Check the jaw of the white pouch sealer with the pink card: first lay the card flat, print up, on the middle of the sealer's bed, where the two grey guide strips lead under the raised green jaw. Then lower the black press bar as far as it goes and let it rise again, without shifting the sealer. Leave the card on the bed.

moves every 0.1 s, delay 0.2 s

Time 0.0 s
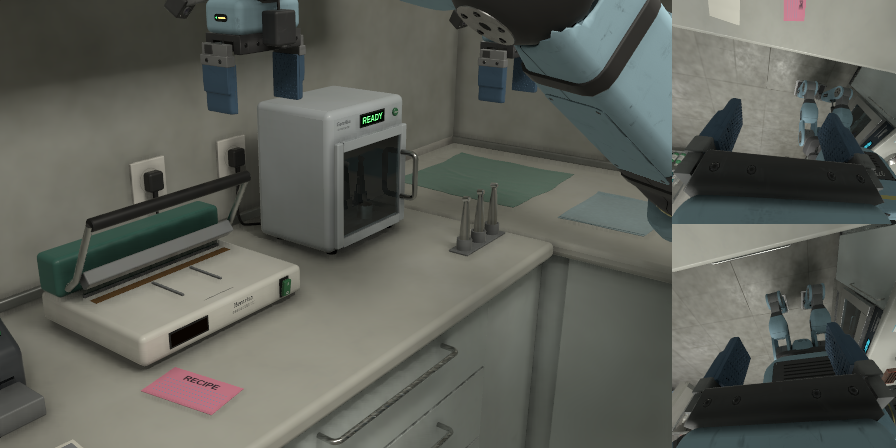C520 R563554539500600500561500579094e621530617 L478543468500600500562500579094e532503384

hold
L499500499
L497502497501500501500
L493504492502499503500
L489507487503498505500e504506487
L486510482504498506500e506507483
L483513479505499508500e506512478
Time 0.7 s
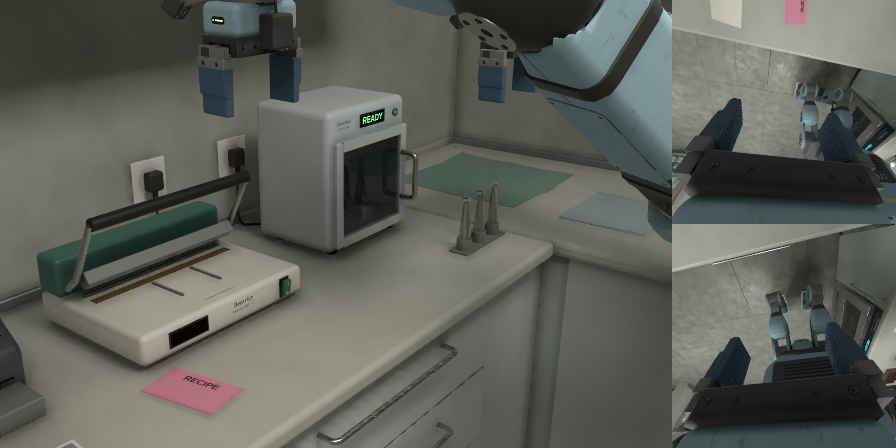C520 R563554539500600500561500579094e621530617 L477543467499600501561500579094e532505382

L480516476506499510500e507517475
L478520474506499511500e507522472
L477523474507500512500e507526471
L478527477508502513500e507530470
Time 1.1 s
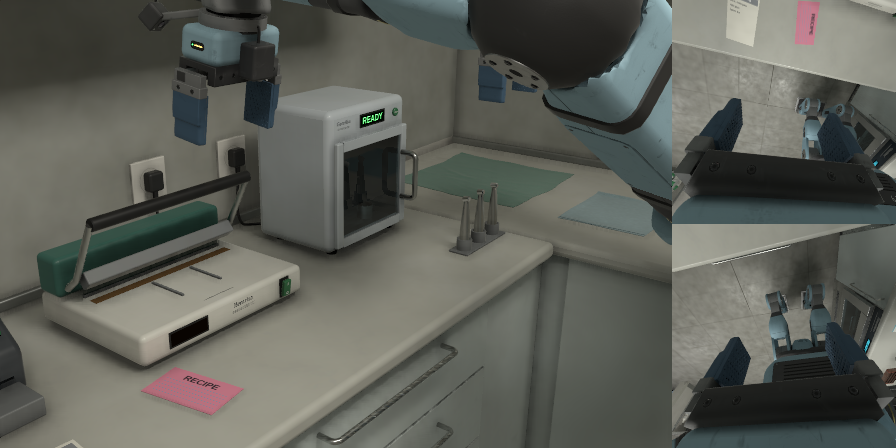C520 R563554539500600500561500579094e621530617 L469549457486599509559501581094e535510373

L480530482509503514500e505535472
L482533489509505515500e504539474
L485535497509507515500e502544476
L490537504509507513500
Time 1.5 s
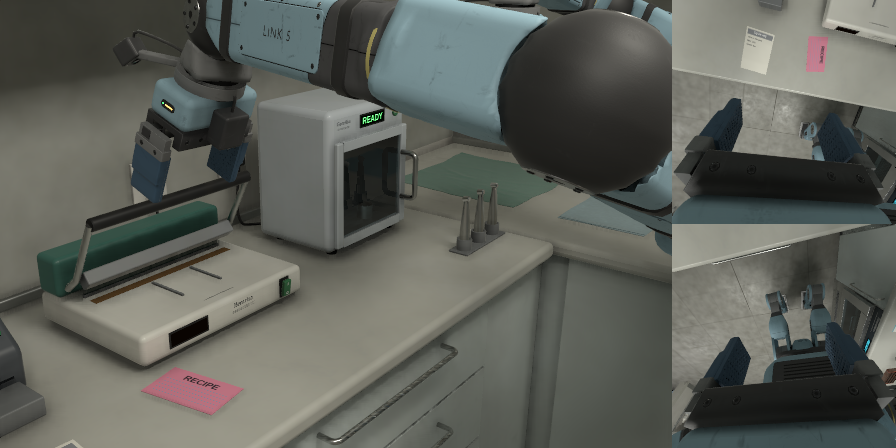C520 R563554539500600500561500579094e621530617 L459561447467592521561503579094e538523360

L494541508508505509500e495554486
L496547508506501503500e491557493
L498551506503495496500e488557500
L501552507500492491500
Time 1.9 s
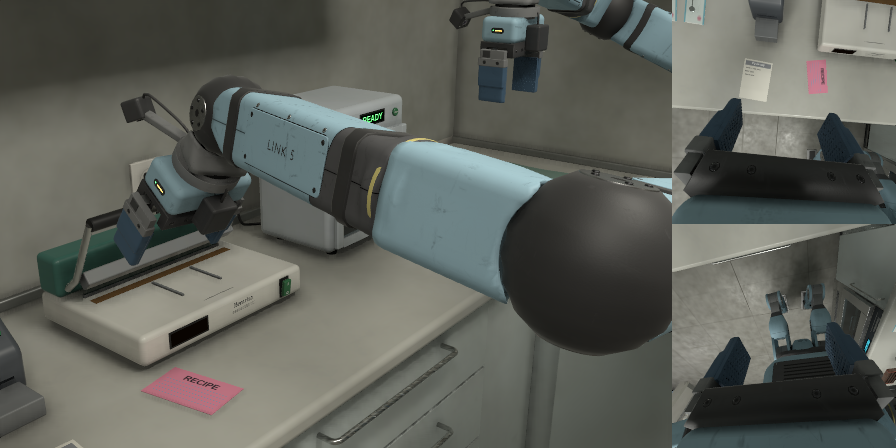C520 R563554539500600500561500579094e621530617 L454578448453580537567506574094e537545351

L504551512498492489500e483554514
L506548517497492490500e483552519
L507542523497493492500e483546523
L509537527496495492500e482539527
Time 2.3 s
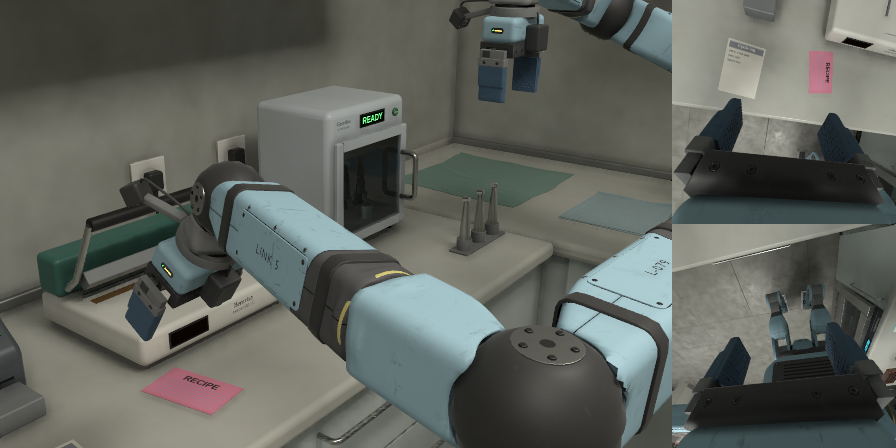C520 R563554539500600500561500579094e621530617 L455601451459585534560497580094e531570354

L511531529496496493500e484534527
L511525530496496495500e485530528
L511521529496496497500e487526527
L510516527496497498500e488521526
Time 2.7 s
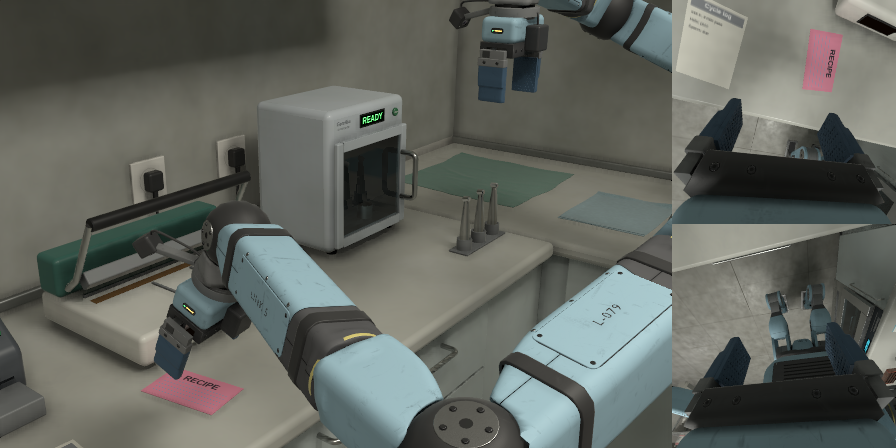C520 R563554539500600500561500579094e621530617 L458617461466590527553495585094e523588365

L509512524496498498500e490516523
L508509520
L506506516498499499500
L505504511
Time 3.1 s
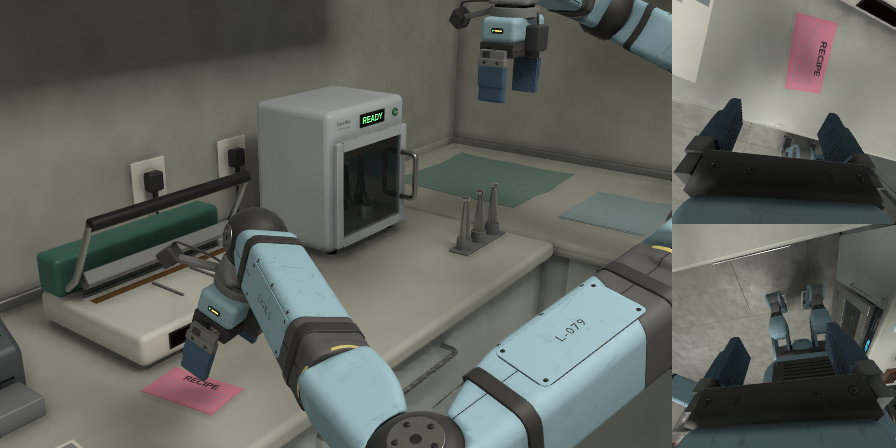C520 R563554539500600500561500579094e621530617 L463626475469593519548498588094e517598377

L503502506
L501501502
hold
L500500500
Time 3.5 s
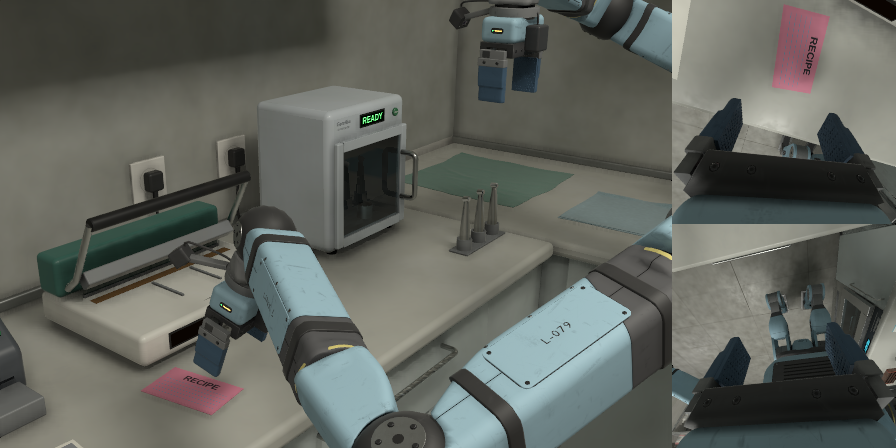C520 R563554539500600500561500579094e621530617 L465628480470594516547499588094e516601382

hold
L499500501
L494502506
L488506512
L484516516
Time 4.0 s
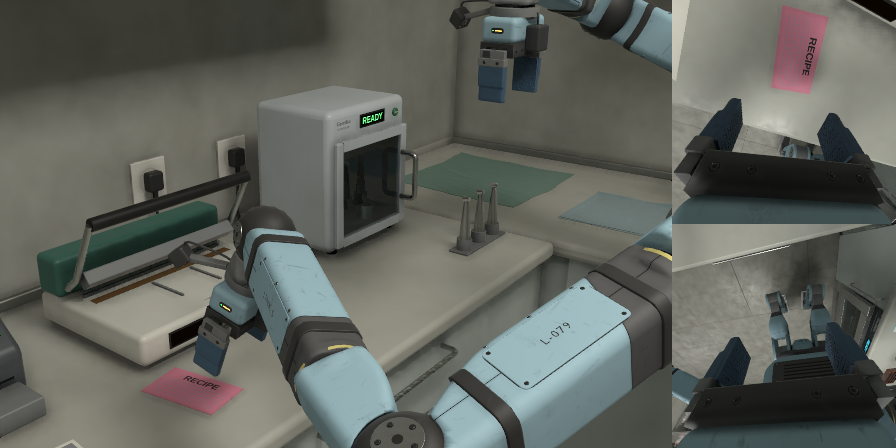C520 R563554539500600500561500579094e621530617 L464628481470594517547499588094e516601382

L483527518
L486533514
L491533509
L496527504
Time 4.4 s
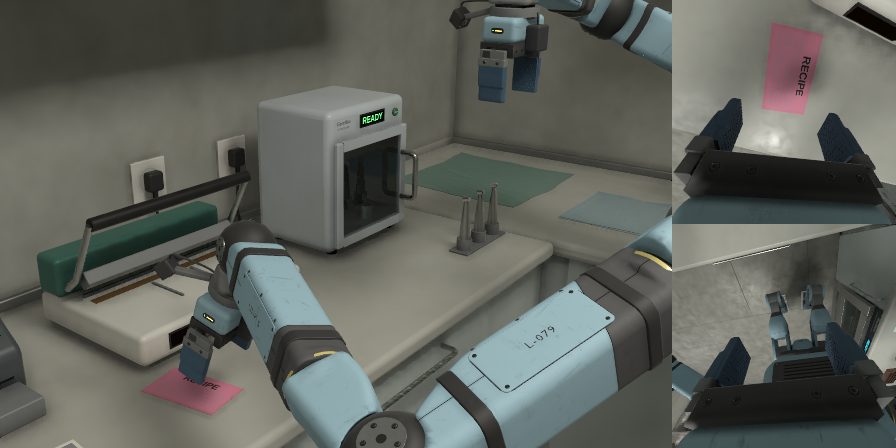C520 R563554539500600500561500579094e621530617 L458635487471594517547499588094e514607390

L499519502
L500509501
hold
L500500500
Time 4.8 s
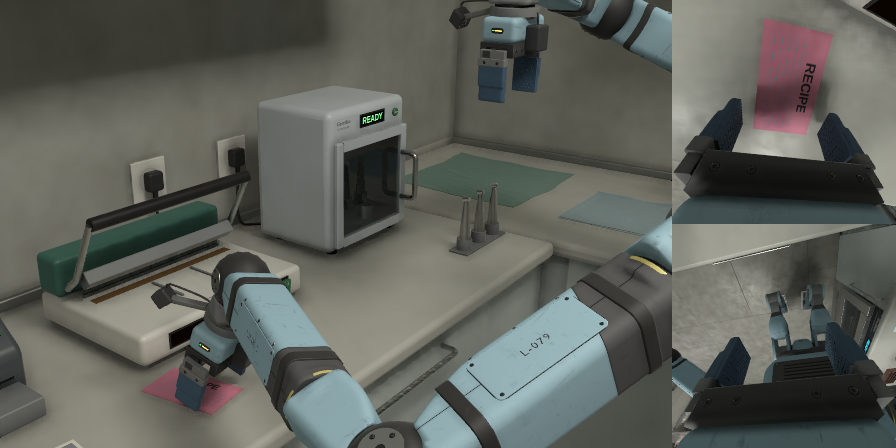C520 R563554539500600500561500579094e621530617 L455647490470594517547499588094e514612393

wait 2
L500502500
L500503500
L500504500
L499504500
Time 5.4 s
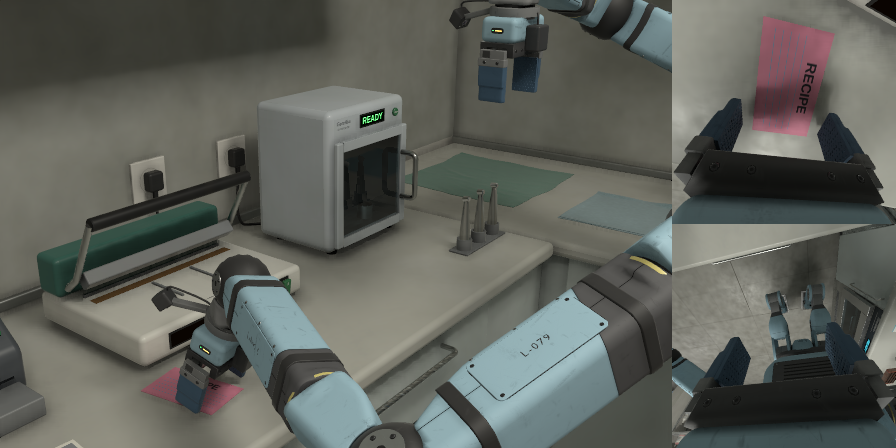C520 R563554539500600500561500579094e621530617 L455648490470594517547499588094e515612394

L499504500
L500504501
L501504501
L500504500
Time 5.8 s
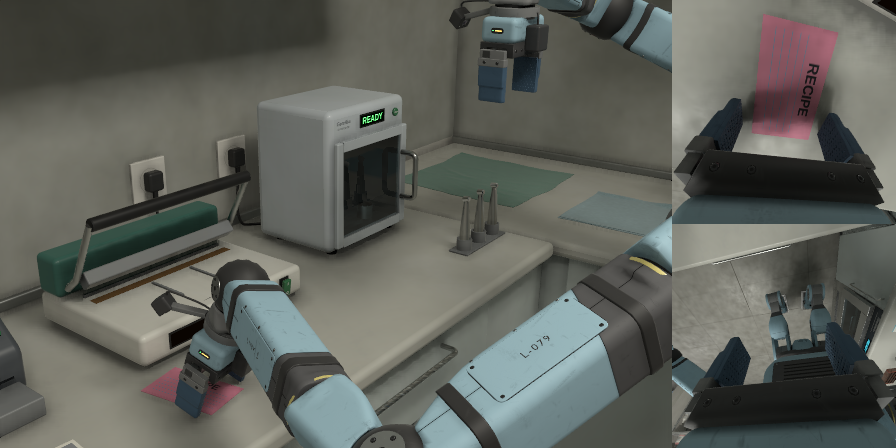C520 R563554539500600500561500579094e621530617 L455650490470594517547499588094e515613394

L500503500
L500500500
hold
hold
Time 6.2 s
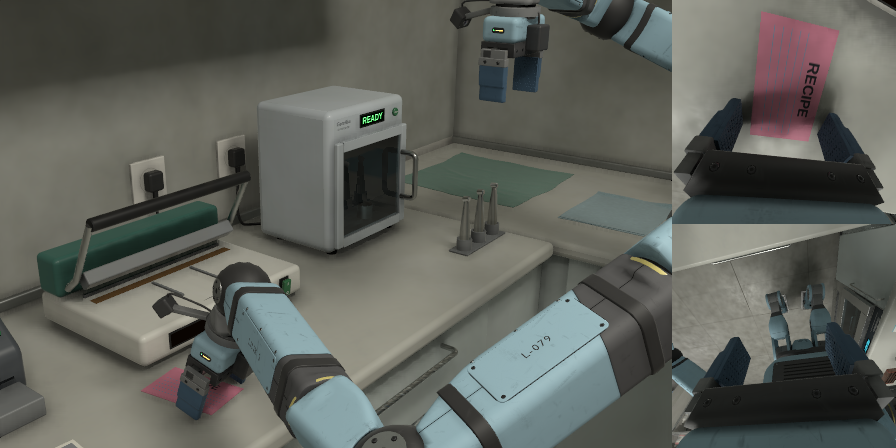C520 R564554539500600500561500579094e621530617 L455651490470594517547500588094e515613394

hold
hold
hold
L500500500500500500478
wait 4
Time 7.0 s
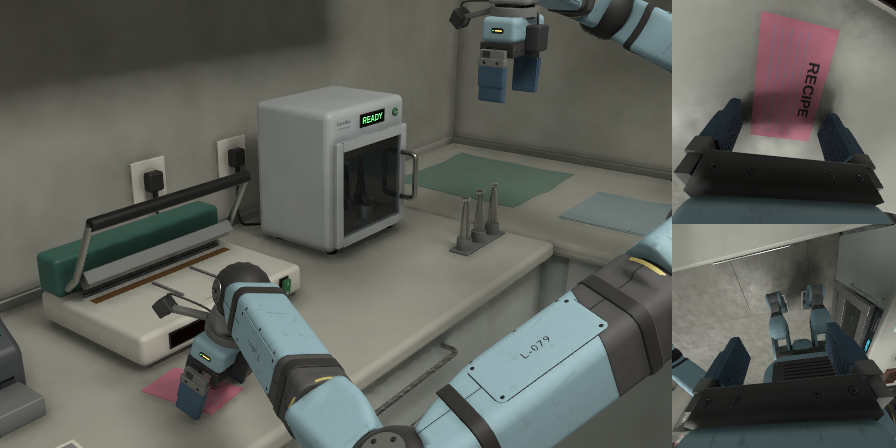C520 R563554539500600500561500579094e621530617 L455651490470594517547499588089e515613394

hold
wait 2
L500490500
L500478501500501500500
L501467502500502500500
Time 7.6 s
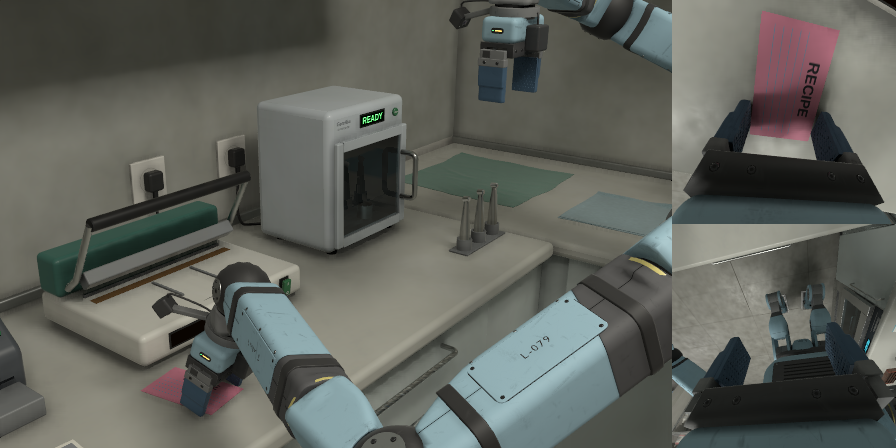C520 R563554539500600500561500579094e621530617 L455650490470594517547499588075e515613394

L503461506500503500500
L507462520500503500500
L512470534499503500500
L515483544499504500500
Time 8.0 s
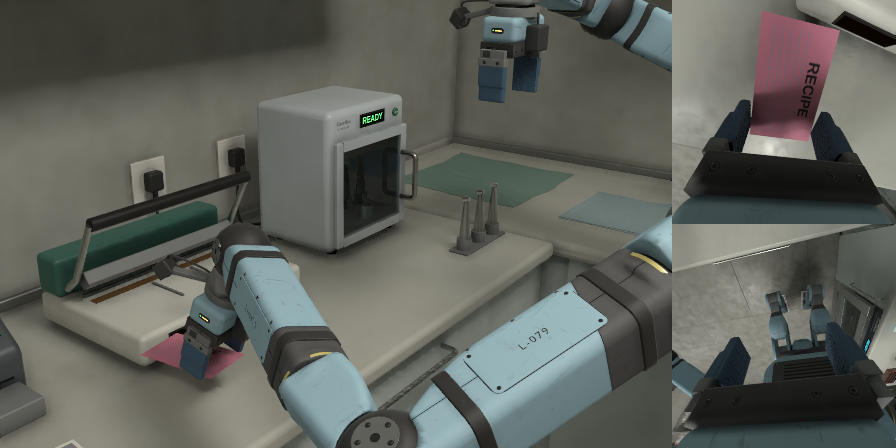C520 R563554539500600500561500579094e621530617 L456637492470594518550499587075e513609395

L515493549500504500500
L515498550500503500500
L513500551500503500500
L504502551501504500500e496501545
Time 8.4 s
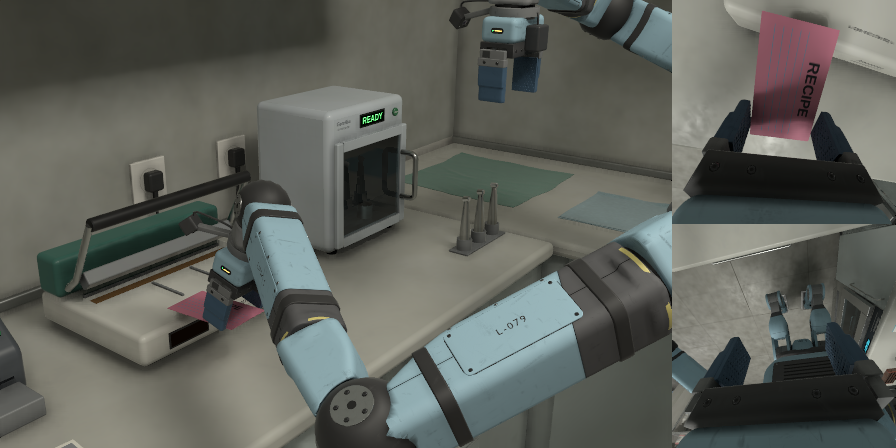C520 R563554539500600500561500579094e621530617 L462628513472594519555500584075e508611411

L494504549501504500500e496496545
L480504543500503500500
L469504536500503501500
L466505531
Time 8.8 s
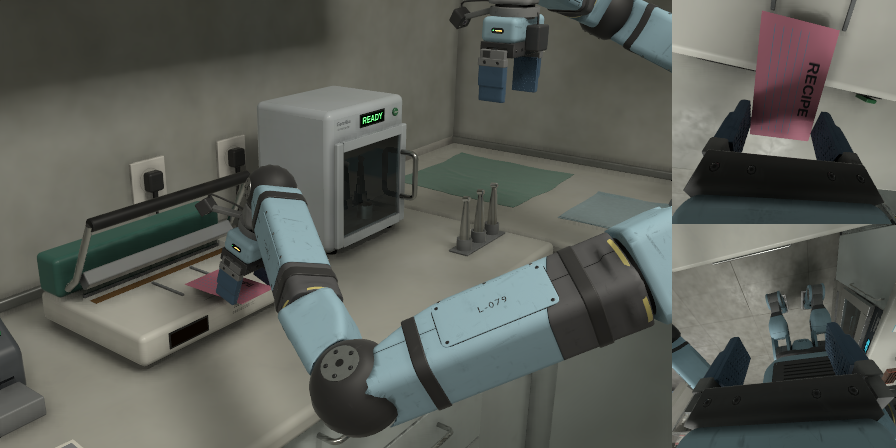C520 R563554539500600500561500579094e621530617 L463629532473594520559500581075e506611431

L467505528501501501500
L471504522
L477503516
L485503509
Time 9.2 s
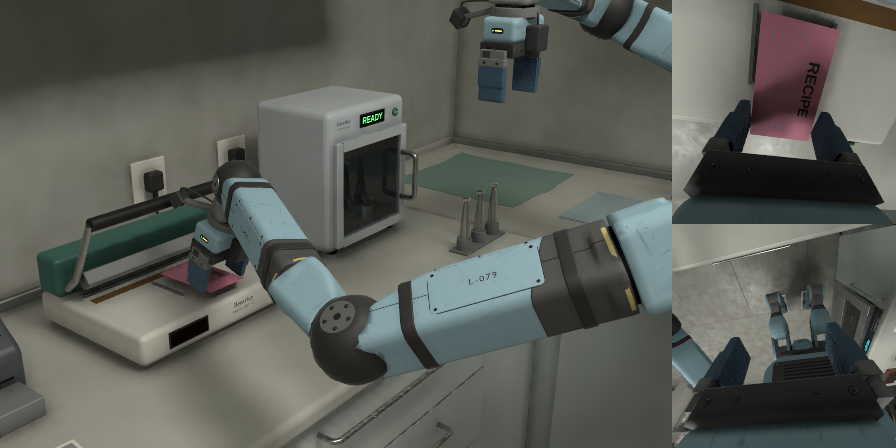C520 R563554539500600500561500579094e621530617 L448631548474594521562500579075e506607450

L492503503
L497503500
L499503499
hold
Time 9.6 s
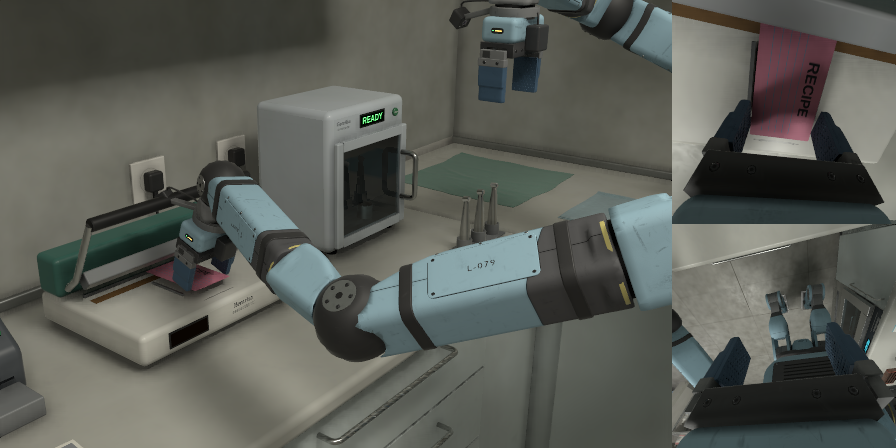C520 R563554539500600500561500579094e621530617 L442633552473594521562500579075e506604458

hold
L500500500
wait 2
L500501499
L500503499500499500500
L500504499
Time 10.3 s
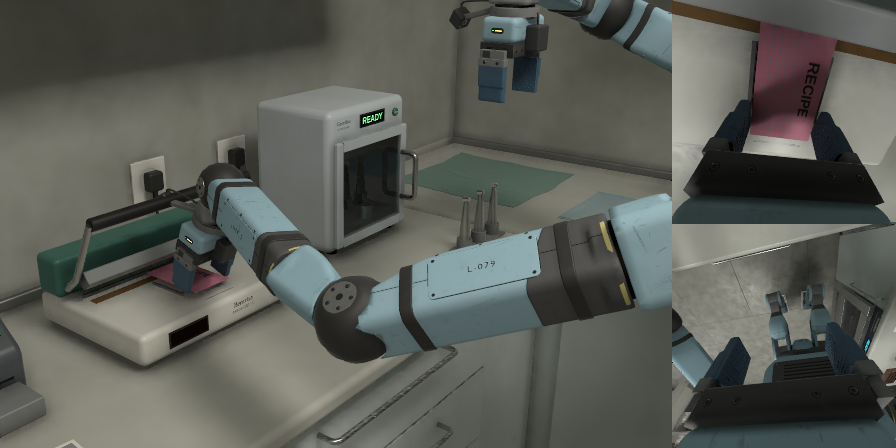C520 R563554539500600500561500579094e621530617 L442633552473594521561500579075e506605458

L500504499
L500504499
L500504499
hold
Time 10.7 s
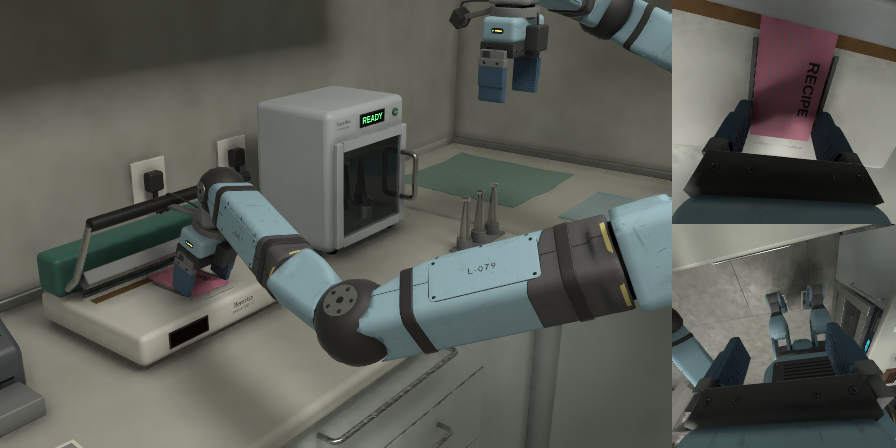C520 R563554539500600500561500579094e621530617 L442635551473594521561500579075e507605457

hold
L500499500
L500497501
hold
hold
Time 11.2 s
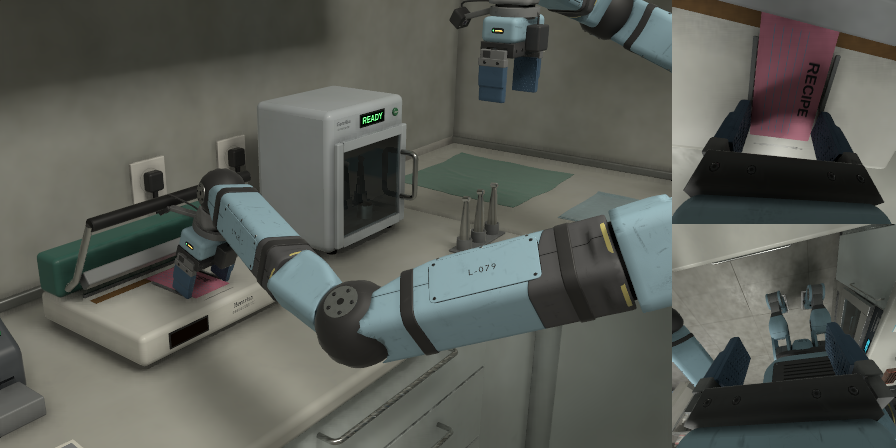C520 R563554539500600500561500579094e621530617 L442635551473594521561500579075e507606457

L501502499
L501504499
hold
hold
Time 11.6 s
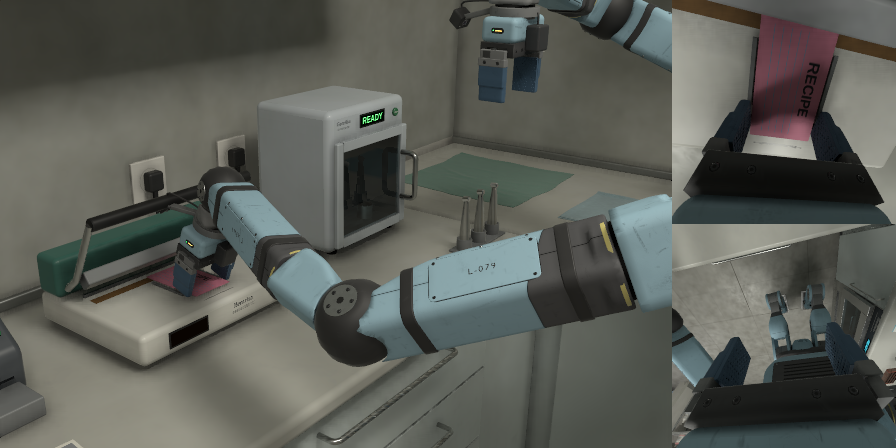C520 R563554539500600500561500579094e621530617 L442635551473594521561500579075e507606457

L500500499
L500498499
L500498499500501500500
L500500500
L500503500
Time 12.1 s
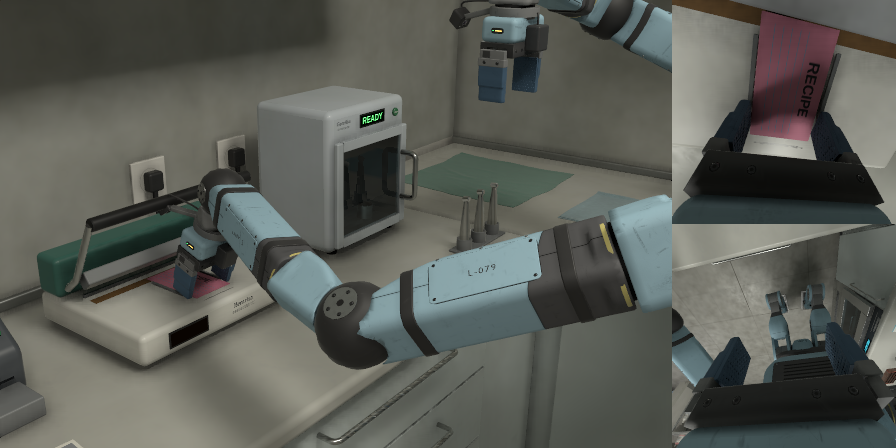C520 R563554539500600500561500579094e621530617 L442635551473594521561500579075e507606457

L500504501
hold
hold
hold
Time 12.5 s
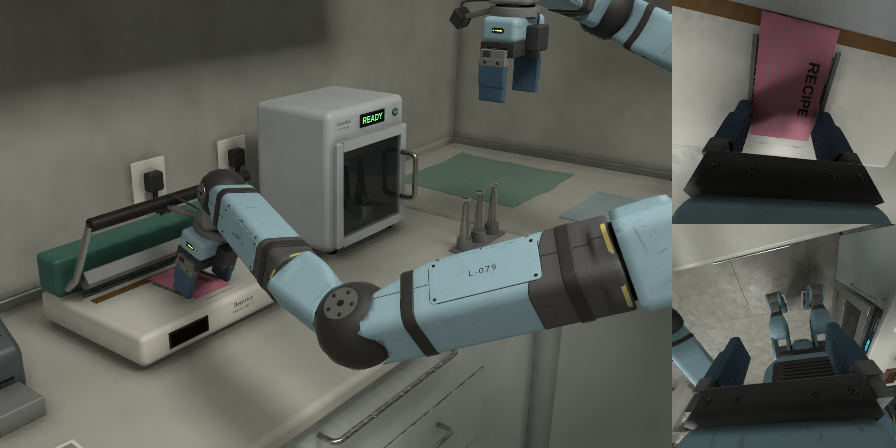C520 R563554539500600500561500579094e621530617 L442636551473594521561500579075e507606457

L500501500
hold
hold
hold
L500500500
hold
hold
hold
L500500500500500500519
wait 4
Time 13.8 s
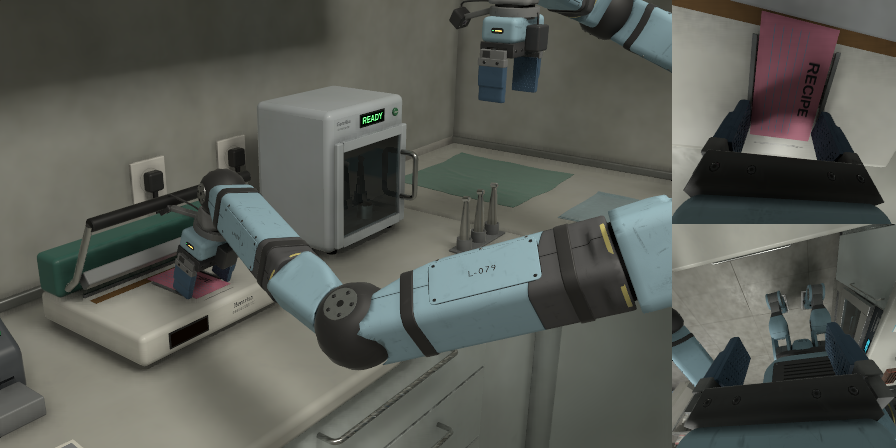C520 R563554539500600500561500579094e621530617 L442636551473594521561500579088e507606456

hold
L500498500
L502492498
L504483497501500502500
L504469498505500506500
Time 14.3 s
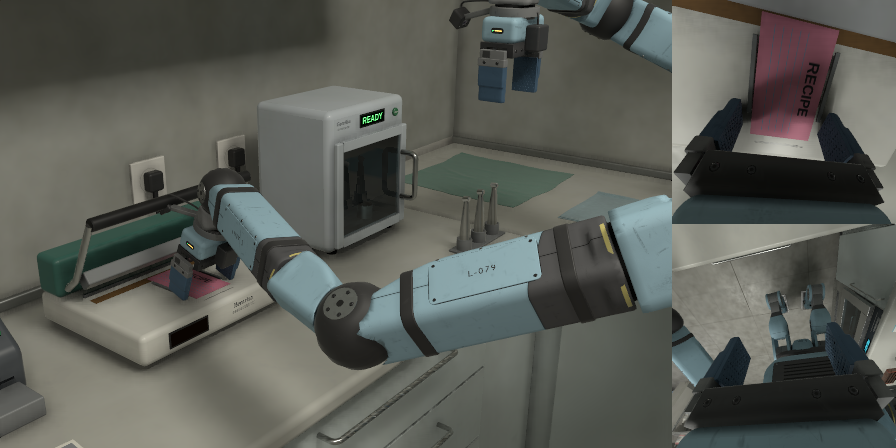C520 R563554539500600500561500579094e621530617 L443635551473594521561500579094e507606456

L503458500508500509500
L500451502509500511500
L496448502509500512500
L495447504510500512500e493486491
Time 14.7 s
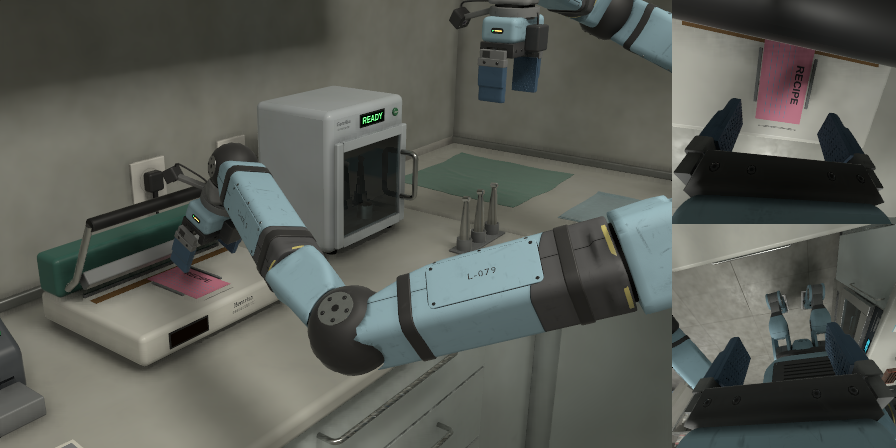C520 R563554539500600500561500579094e621530617 L444622550465590527561500579094e505605451

L491449506510500512500
L483455512510500512500
L474464518509500512500
L468478523507500509500
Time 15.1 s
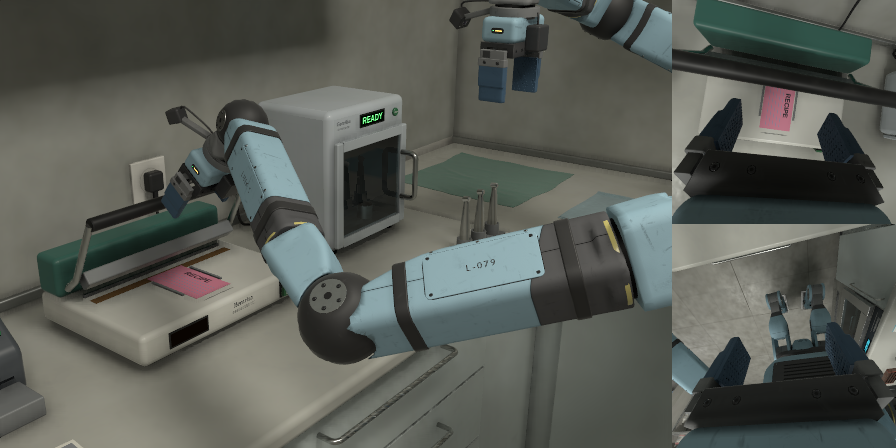C520 R563554539500600500561500579094e621530617 L442599552449577539561500579094e502599448

L467492525504500505500
L472506522
L480516516
L488520509
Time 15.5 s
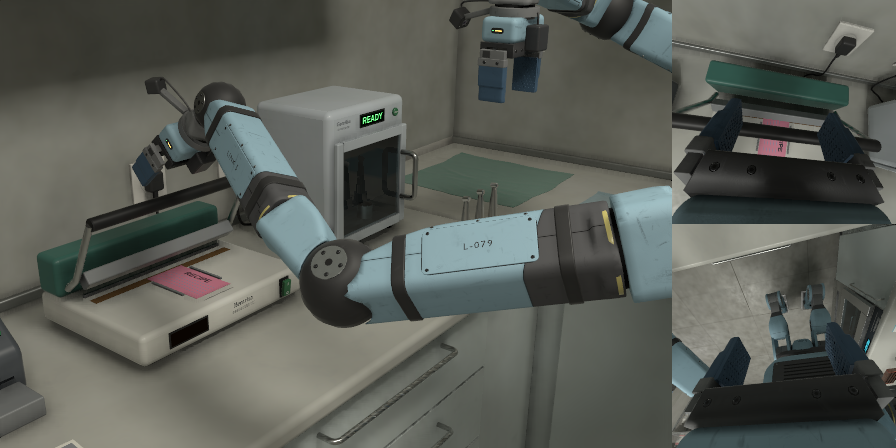C520 R563554539500600500561500579094e621530617 L427589562440565547561500579094e502593458

L494517504
L497510501
L499504500
hold
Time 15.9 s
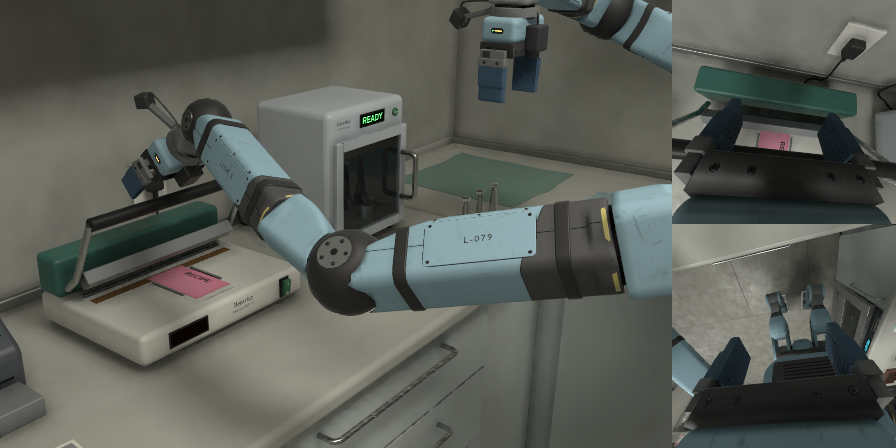C520 R563554539500600500561500579094e621530617 L422595566440565547561500579094e504592464

hold
L504505497
L507509494
L510511492
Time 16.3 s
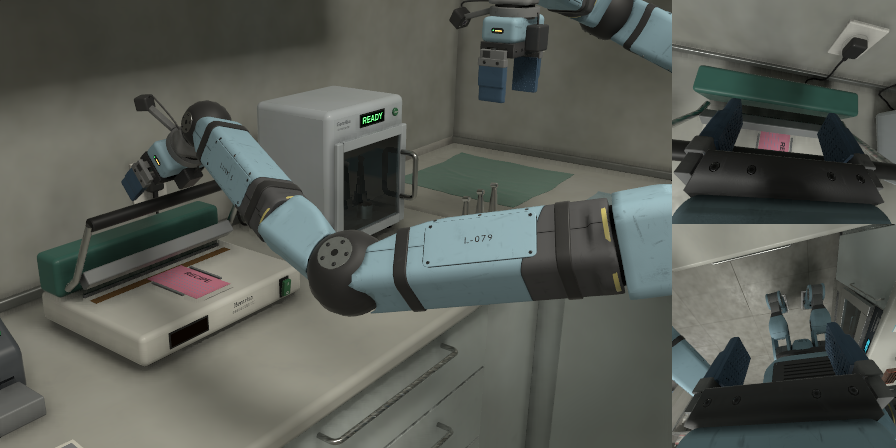C520 R563554539500600500561500579094e621530617 L422596566440565547561500579094e504593465

L513511491e499512481
L516516488e499515477
L517520487e501518476
L517523487
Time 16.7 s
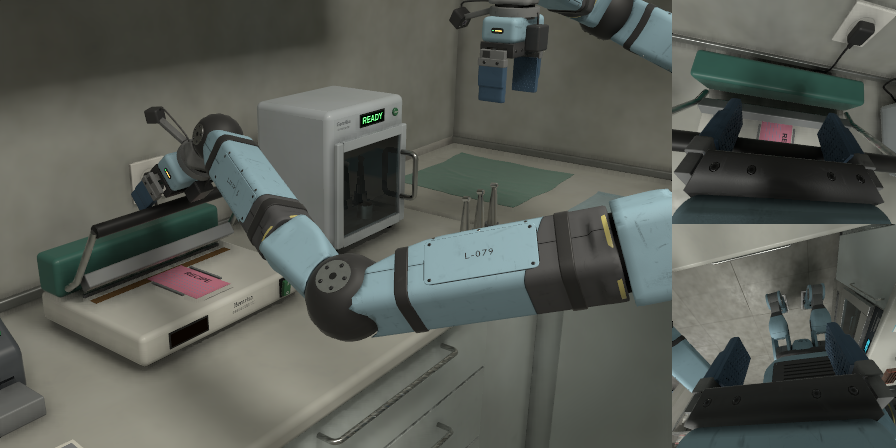C520 R563554539500600500561500579094e621530617 L427601562439564547561500579094e504598458

L515524488
L511523491
L508520493
L505516496
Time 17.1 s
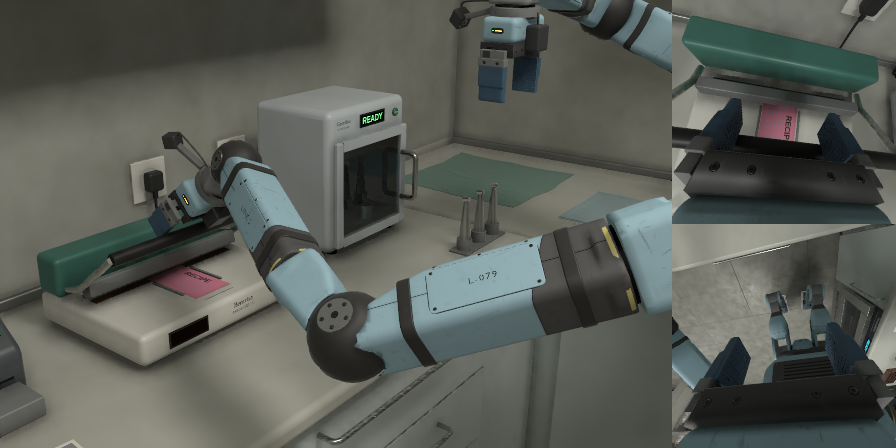C520 R563554539500600500561500579094e621530617 L435610556440564547561500579094e505605449

L503513498
L502510499
L501509499
L501508500
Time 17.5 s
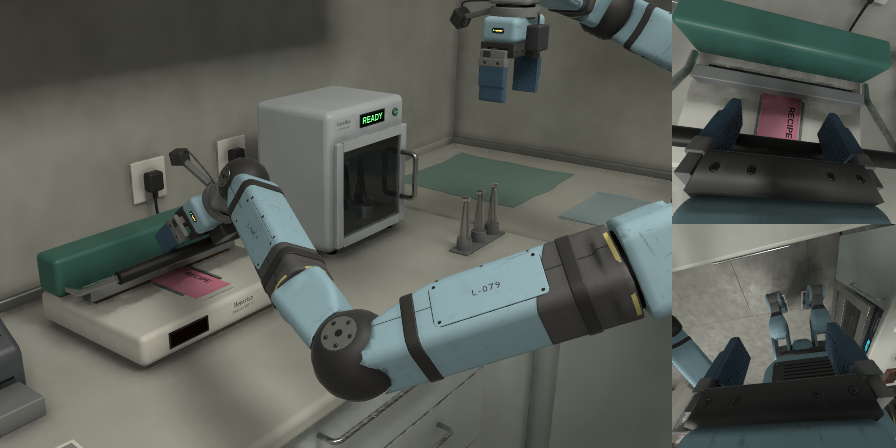C520 R563554539500600500561500579094e621530617 L437616554440564547561500579094e506609445

L501508500
hold
hold
L500506500
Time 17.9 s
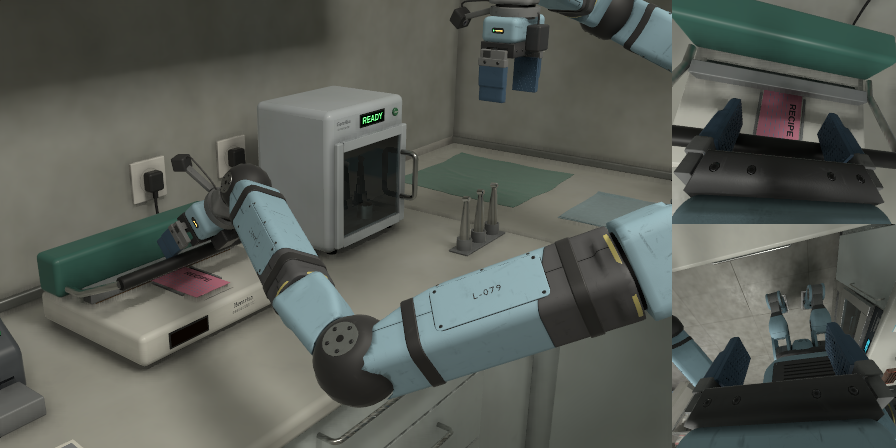C520 R563554539500600500561500579094e621530617 L437617554440564547561500579094e506611444

L500507499
L500508499
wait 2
L498499501
L495490504
L490481508
L487478510
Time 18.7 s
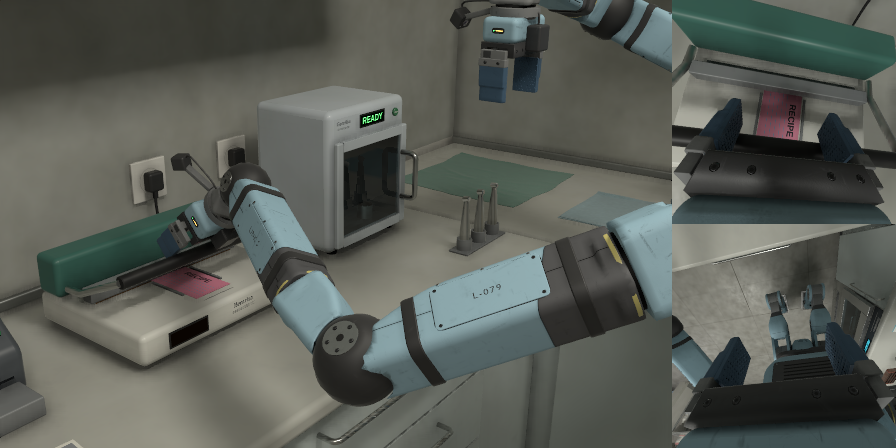C520 R563554539500600500561500579094e621530617 L437616554440564547561500579094e506611444

L485477513
L484479514
L483481514
L483483513e498479520
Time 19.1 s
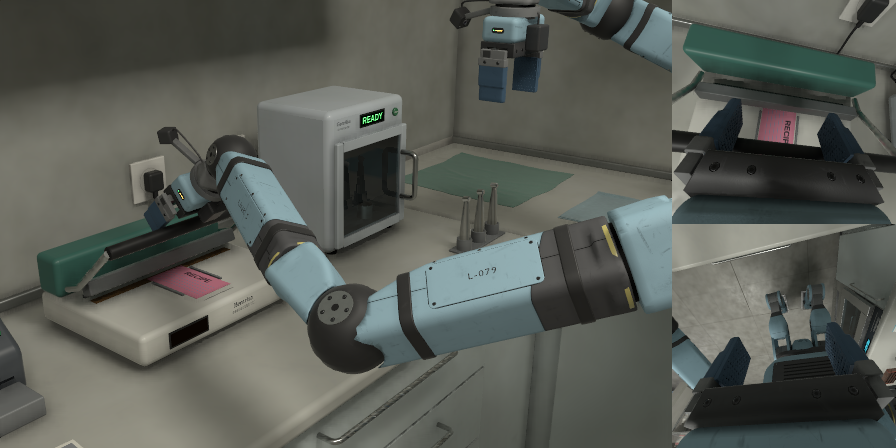C520 R563554539500600500561500579094e621530617 L432608558440565547561500579094e505604451

L485484512
L487484510
L491481507
L496477503
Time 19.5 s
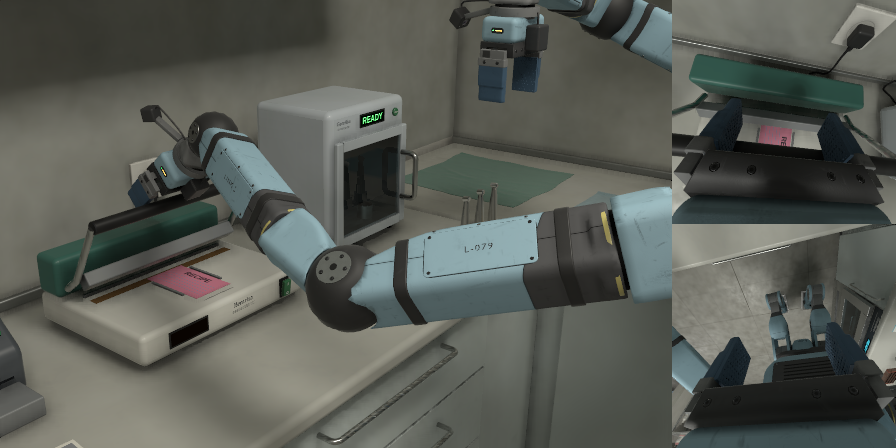C520 R563554539500600500561500579094e621530617 L425600564440565547562500579094e504596460

L506471496
L515468488
L523473480
L530482475
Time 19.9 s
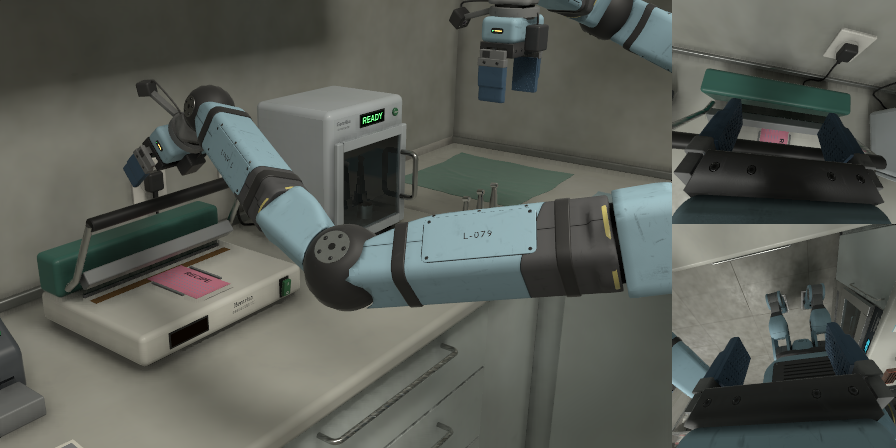C520 R563554539500600500561500579094e621530617 L424588564440565547561500579094e503590463

L532487473e494508466
L530488475
L523489481
L515492488
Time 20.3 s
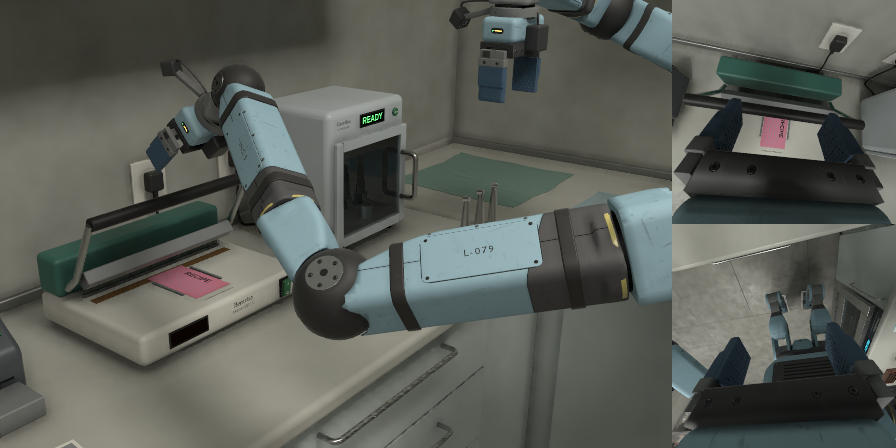C520 R563554539500600500561500579094e621530617 L436580555439564547561500579094e501593450

L508497495
L502500498
hold
hold
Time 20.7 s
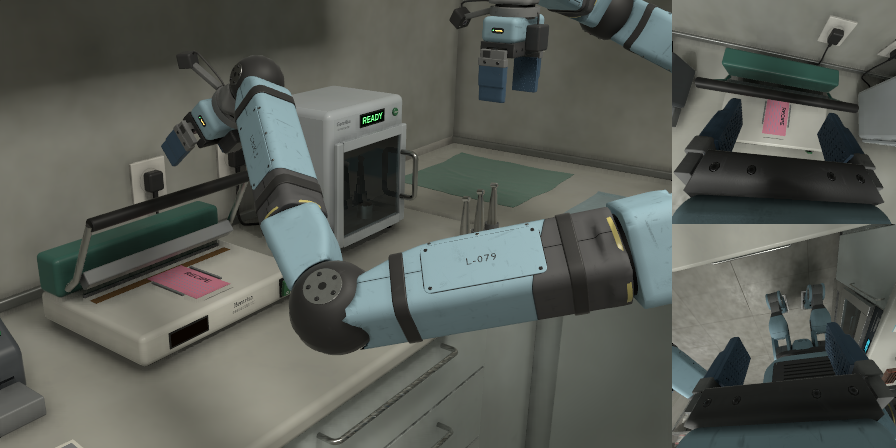C520 R563554539500600500561500579094e621530617 L444577549440564547561500579094e500594444

hold
hold
hold
hold
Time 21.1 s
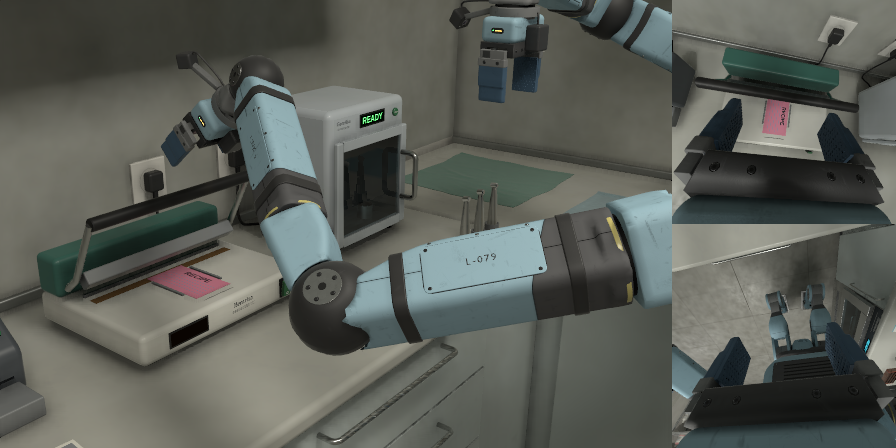C520 R563554539500600500561500579094e621530617 L444577549440565547561500579094e500594444

hold
hold
hold
hold
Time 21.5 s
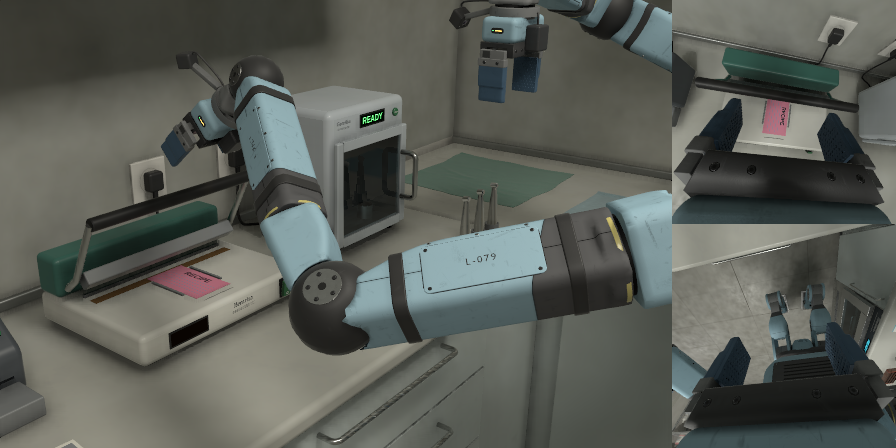C520 R563554539500600500561500579094e621530617 L444577549440565547561500579094e500594444

done
